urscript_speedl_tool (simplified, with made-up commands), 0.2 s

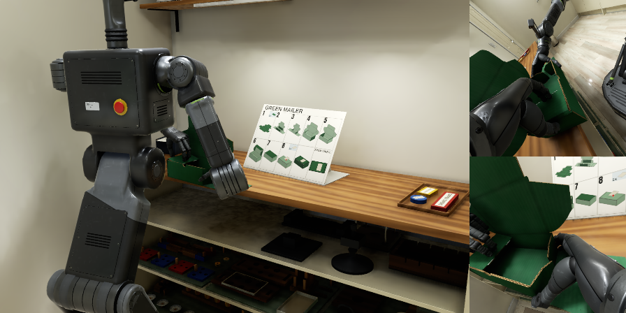R -103 517 1722, -60 59 54, 66 -1 75, 96, tips 13 -20 118, 20 117 117, 3 115 121, -12 111 119, -28 117 92. L -242 471 1829, 18 98 -3, -77 17 61, 53, tips 14 -8 124, 23 -76 125, 6 -77 125, -10 -40 65, -21 -40 59. Base. Camera 1367, -1 25 97, 100 3 0

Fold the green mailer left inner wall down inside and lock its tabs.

right: speedl(in_tool([0.000, 0.000, 0.000, 0.00, 0.00, 0.00]), a=5)
right: rq_move(0)
right: set_thumb([-0.002, -0.047, -0.016])
right: set_index([-0.003, 0.025, -0.011])
right: set_middle([-0.002, 0.043, -0.012])
right: set_ring([0.005, 0.017, -0.005])
right: set_little([0.000, 0.000, 0.000])
left: speedl(in_tool([0.000, 0.009, 0.002, -0.03, 0.02, 0.08]), a=5)
left: rq_move(154)
left: set_thumb([0.000, 0.000, 0.000])
left: set_index([0.000, 0.000, 0.000])
left: set_middle([0.000, 0.000, 0.000])
left: set_ring([0.000, 0.000, 0.000])
left: set_little([0.000, 0.000, 0.000])
set_base([0.000, 0.000, 0.00])
